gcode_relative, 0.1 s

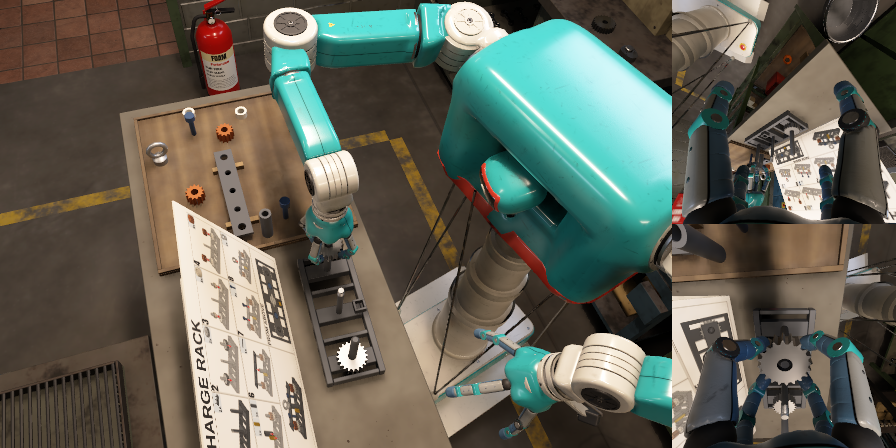R 417 -130 120, 0 0 -100, -45 89 0, 45, tips 0 -30 123, 31 0 122, 0 29 123, -28 0 122. L 350 230 190, 18 -36 -92, 33 90 -28, 126, tips 0 73 123, 73 0 123, 0 -73 123, -73 0 123. Camera 699 290 1005, -31 -43 -85, -85 53 3

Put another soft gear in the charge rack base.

T1 G91 G1 X0.1 Y0.0 Z-2.8 A0.0 B0.0 C0.0 S30.4
T1 M100 (ring) -0.9 0.0 1.0
